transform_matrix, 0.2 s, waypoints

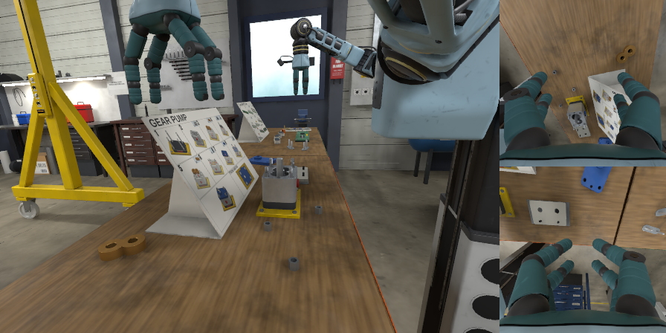R 380 -371 311, 0 0 -100, 28 -96 0, 28, tips 19 -22 131, 19 22 131, -19 22 131, -19 -22 131. L 386 366 306, 0 1 -100, 100 -5 -1, 99, tips 19 57 132, 19 -58 131, -19 -57 131, -19 58 132. Base. Camera 149 643 294, 41 -87 -27, -91 -41 -5
right matrix: 0.960 0.279 -0.004 0.380 0.279 -0.960 -0.001 -0.371 -0.004 0.000 -1.000 0.311; gripper: 0.028; thumb: 0.019 -0.022 0.131; index: 0.019 0.022 0.131; middle: -0.019 0.022 0.131; ring: -0.019 -0.022 0.131
left matrix: 0.045 0.999 -0.005 0.386 0.999 -0.045 0.006 0.366 0.006 -0.005 -1.000 0.306; gripper: 0.099; thumb: 0.019 0.057 0.132; index: 0.019 -0.058 0.131; middle: -0.019 -0.057 0.131; ring: -0.019 0.058 0.132
base: 0.000 0.000 0.000

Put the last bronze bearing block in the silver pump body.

right matrix: 0.960 0.279 -0.004 0.380 0.279 -0.960 -0.001 -0.373 -0.004 0.000 -1.000 0.311; middle: -0.019 0.021 0.131
left matrix: 0.175 0.985 -0.005 0.421 0.985 -0.175 0.007 0.363 0.006 -0.006 -1.000 0.267; gripper: 0.082; thumb: 0.019 0.047 0.132; index: 0.019 -0.047 0.131; middle: -0.019 -0.046 0.131; ring: -0.019 0.048 0.132
